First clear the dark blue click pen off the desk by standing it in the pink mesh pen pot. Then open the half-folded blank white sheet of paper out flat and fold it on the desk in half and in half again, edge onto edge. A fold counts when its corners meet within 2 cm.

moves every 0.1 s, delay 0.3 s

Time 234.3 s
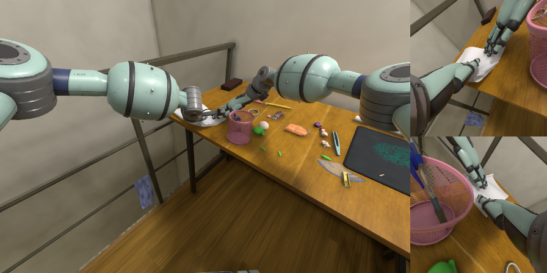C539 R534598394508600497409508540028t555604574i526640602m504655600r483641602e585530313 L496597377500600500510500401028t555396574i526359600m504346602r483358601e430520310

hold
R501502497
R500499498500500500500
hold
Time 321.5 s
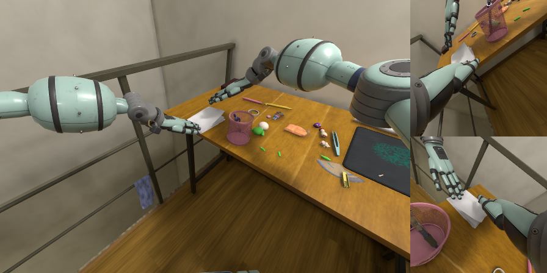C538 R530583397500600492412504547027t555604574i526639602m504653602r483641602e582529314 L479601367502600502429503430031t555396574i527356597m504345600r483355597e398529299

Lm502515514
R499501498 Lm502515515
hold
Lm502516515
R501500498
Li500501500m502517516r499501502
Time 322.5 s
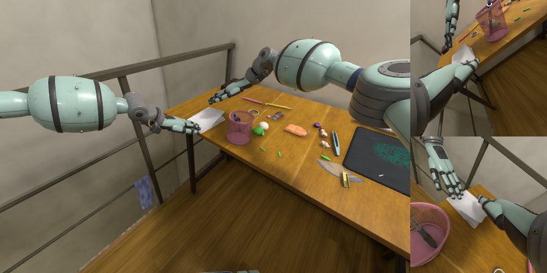C538 R530583397500600492412504546027t555604574i526639602m504653602r483641602e581529314 L479600367502600502429504429030t555396574i527357597m504346601r482355598e398529299

L498508496m502518517
L498506496
L498504496i500501502r499500500
L498502495i500500501
L498501496i500499500r500499499
L498499496i500499499
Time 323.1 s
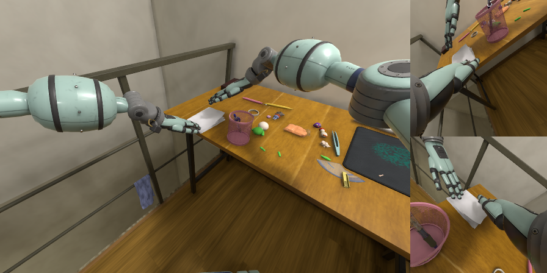C539 R530584397500600492412504546027t555604574i526639602m504653602r483641602e581529314 L479600366502600502429503429029t555396574i527358597m504347602r482356598e398529299

L498497497m501514512
L498494497m500512510
L498490498m500508507e509497505
L497487499498498502500m499504503
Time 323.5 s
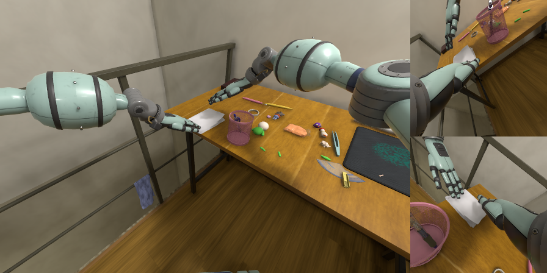C539 R530584397500600492412504546027t555604574i526639602m504653602r483641602e581529314 L479598366501600500429501429027t555396574i527357597m506352607r482355597e398527299

L495485500499495502500m499501501
L492485502500490501500m499493494
L489487503500486501500m499491492
L488489504500483500500m499491492
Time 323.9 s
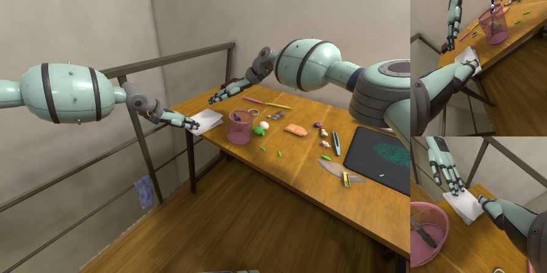C539 R530583397500600492412504546027t555604574i526639602m504653602r483641602e581529314 L478594366499600498430498428023t555396574i527357597m505360614r482355597e398524298

L487489505500481500500m500493492
L486490505500481500500
L487490505500483500500e507494503
L490493503500487500500e508495504
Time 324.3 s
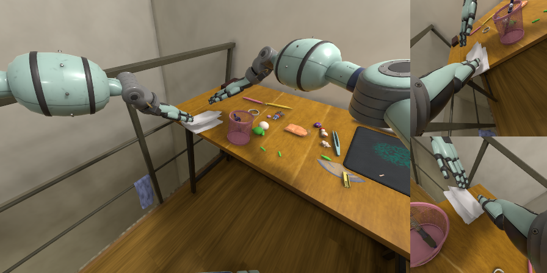C539 R530583397500600492412504546027t555604574i526639602m504653602r483641602e581529314 L473589368499600498447497415028t555396574i527357597m504350606r482355597e398519296

L494495501500491501500
L497498500
hold
hold
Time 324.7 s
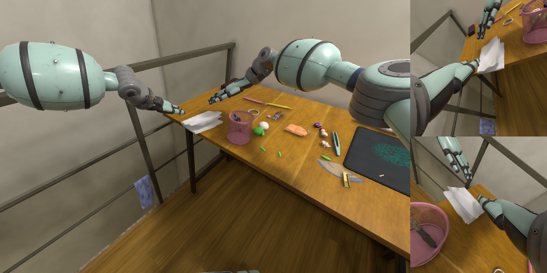C539 R530584397500600492412504546027t555604574i526639602m504653602r483641602e581529314 L468586370500600497467497406029t555396574i527357597m505347602r482355597e398516295

hold
hold
L504498494501499499500
L508497490
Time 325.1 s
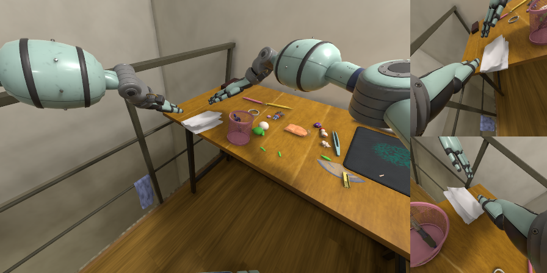C539 R530584397500600492412504546027t555604574i526639602m504653602r483641602e582529314 L468585371499600497469497405029t555396574i527357597m505347602r482355597e398515295

L513496483500498498500
L518495478500497498500
L521494474501497498500
L522494473501497497500
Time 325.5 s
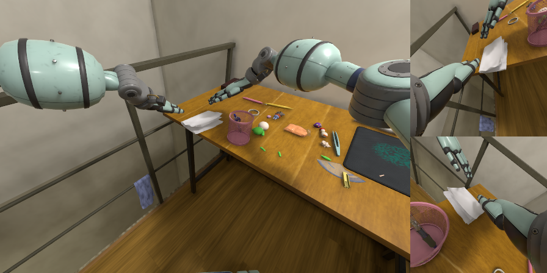C539 R530584397500600492412504546027t555604574i526639602m504653602r483641602e582529314 L470585368500600498470498405029t555396574i527357597m505347602r482355597e398515294

L522495473500497497500e510496505
L522495473500497497500
L522496476500498498500
L523499478500498498500
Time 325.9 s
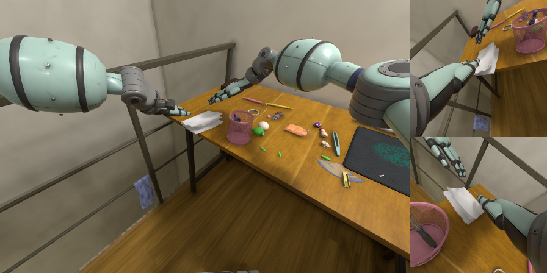C539 R530584397500600492412504546027t555604574i526639602m504653602r483641602e581529314 L478583358504600499475500403029t555396574i527357597m505347602r482355597e400512294

L524503483
L524507486
L525508489e524505515
L524509490e524504514
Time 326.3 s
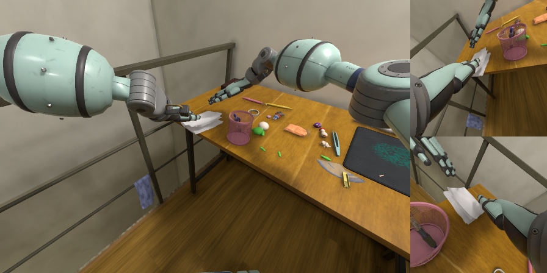C539 R530584397500600492412504546027t555604574i526639602m504653602r483641602e582529314 L488582349507600499478501403029t555396574i527357597m505347602r482355597e404510296

L521510492
L518511494
L512512497
L507512500
